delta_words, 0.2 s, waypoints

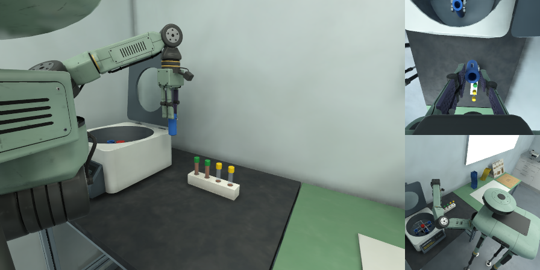R -107 122 711, 0 100 0, 49 0 87, 30. Base. Camera 385, 1 27 96, 100 -2 0

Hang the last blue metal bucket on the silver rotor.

R left 38 up 2 away 12 ccw 2 close 30 B500500500
